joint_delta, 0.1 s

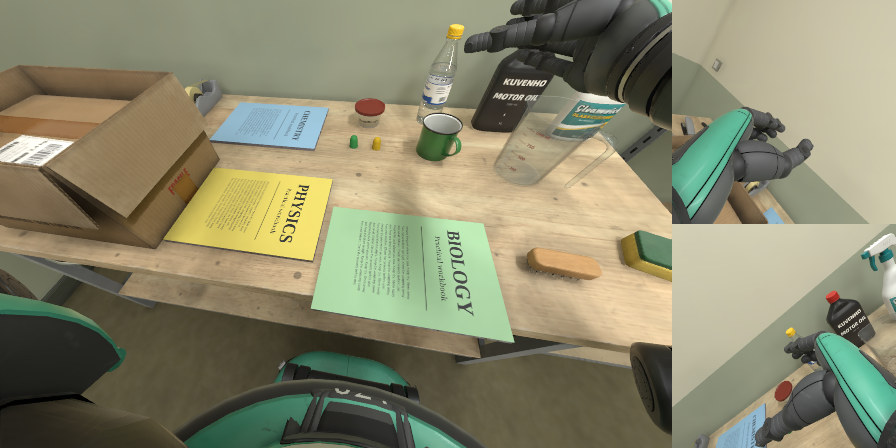R joints 37 35 -9 143 28 -75 108, 495 -116 288, 56 80 -22, 82 -56 4, 96, tips 15 -12 123, 21 106 124, 4 106 125, -13 107 122, -28 104 102. L joints 29 52 47 141 45 -88 90, 395 410 429, 93 -31 -17, -35 -89 -29, 36, tips 49 -49 117, 21 -100 125, 4 -100 125, -12 -101 122, -28 -99 105. Torso joints 230. Camera 138 13 370, 57 11 -81, 16 -99 -2

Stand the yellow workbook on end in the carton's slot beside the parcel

L487513480480494513473499t504500498i500501500m500500500r500501500l500500499
